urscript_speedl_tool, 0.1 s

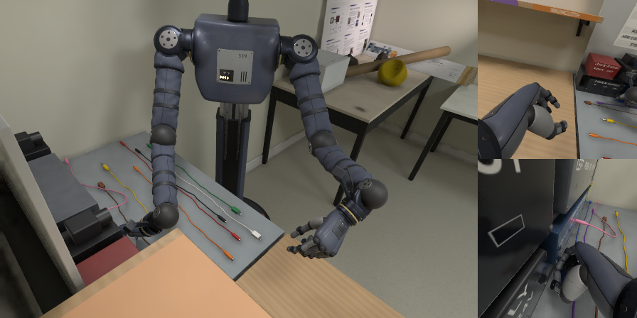R -321 778 532, -32 85 -41, -79 0 61, 0, tips 18 38 106, 19 55 108, 6 43 74, -10 40 66, -21 39 59. L 173 583 457, -66 71 24, 33 0 94, 17, tips 15 -24 125, 15 -69 125, 6 -43 74, -10 -40 66, -21 -39 60. Base. Camera 786, 4 59 81, 100 -6 0

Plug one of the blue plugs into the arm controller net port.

speedl(in_tool([-0.014, 0.001, -0.007, 0.00, 0.00, 0.00]), a=5) # right
rq_move(255) # right
set_thumb([0.000, 0.000, 0.000]) # right
set_index([0.000, 0.000, 0.000]) # right
set_middle([0.000, 0.000, 0.000]) # right
set_ring([0.000, 0.000, 0.000]) # right
set_little([0.000, 0.000, 0.000]) # right
speedl(in_tool([0.000, 0.000, 0.000, 0.00, 0.00, 0.00]), a=5) # left
rq_move(210) # left
set_thumb([0.000, 0.000, 0.000]) # left
set_index([0.000, 0.000, 0.000]) # left
set_middle([0.000, 0.000, 0.000]) # left
set_ring([0.000, 0.000, 0.000]) # left
set_little([0.000, 0.000, 0.000]) # left
set_base([0.000, 0.000, 0.00])
